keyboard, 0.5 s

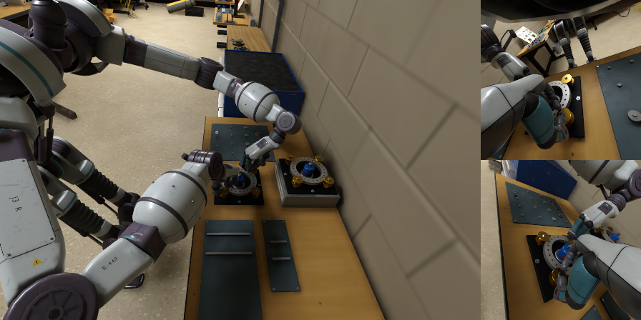R -1 703 608, 0 100 -1, 68 1 73, 6, tips 24 39 133, 27 76 135, 9 54 84. L 114 701 734, 0 100 1, 89 0 46, 6, tips 24 -39 134, 26 -78 136, 9 -54 90. Base. Camera 1554, 6 66 75, 100 -8 0

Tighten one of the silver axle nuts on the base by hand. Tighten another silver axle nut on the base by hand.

R> d1 r1 w3 q39 x1 index 0 1 0 middle -1 1 5 L> d2 w2 q39 x1 middle 0 0 1
